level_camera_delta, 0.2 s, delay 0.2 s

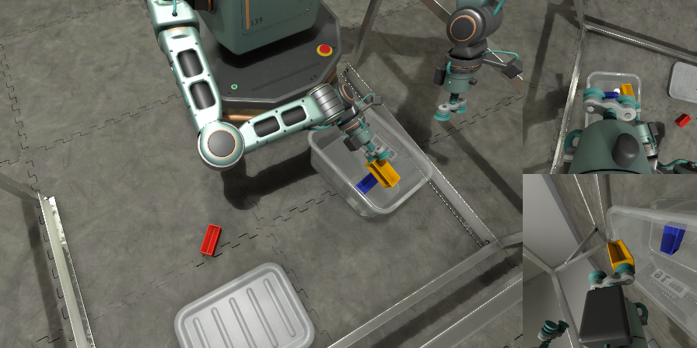R 316 725 380, 64 49 -59, -33 87 36, 0. L 427 570 412, 17 89 -42, -89 -5 -45, 40. Camera 965, 1 91 42, 100 -1 0

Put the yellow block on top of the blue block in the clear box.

R520569537498510502500 L500500500
